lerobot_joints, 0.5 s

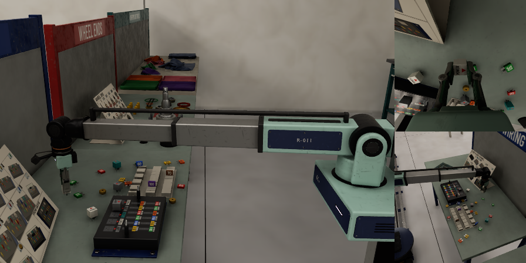R joints 10 87 255 293 0 -87 -38, 1044 -175 923, 0 0 -100, 47 -88 0, 27. Torso joints 710. Base. Camera 556 1092 1578, 0 -95 -32, -100 -1 2
{"j1.pos": 10.0, "j2.pos": 87.3, "j3.pos": 255.4, "j4.pos": 293.2, "j5.pos": 0.0, "j6.pos": -87.0, "j7.pos": -38.0, "grip.pos": 28, "t1.pos": 709.7, "forward.pos": 0.0, "left.pos": 0.0, "turn_left.pos": 0.0}

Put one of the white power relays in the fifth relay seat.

{"j1.pos": 9.2, "j2.pos": 89.6, "j3.pos": 200.0, "j4.pos": 236.5, "j5.pos": 0.1, "j6.pos": -87.1, "j7.pos": 18.0, "grip.pos": 15, "t1.pos": 709.7, "forward.pos": 0.0, "left.pos": 0.0, "turn_left.pos": 0.0}
